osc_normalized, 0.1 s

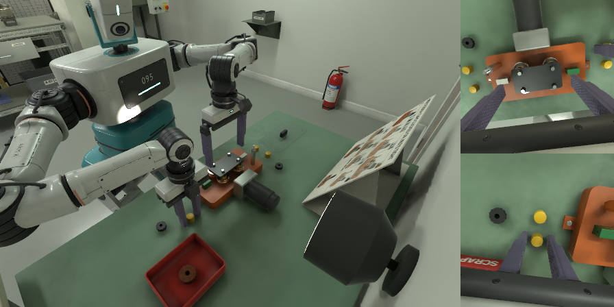R 407 -207 15, 0 0 -100, 29 96 0, 38. L 424 -13 118, 0 0 -100, -29 -96 0, 128. Base. Camera 692 -508 575, -35 69 -64, 89 45 -1

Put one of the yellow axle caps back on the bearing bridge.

[0.000, 0.000, 0.000, 0.000, 0.000, 0.000, 0.41, 0.000, -0.001, 0.042, 0.000, 0.000, 0.000, -1.00, 0.000, 0.000, 0.000]
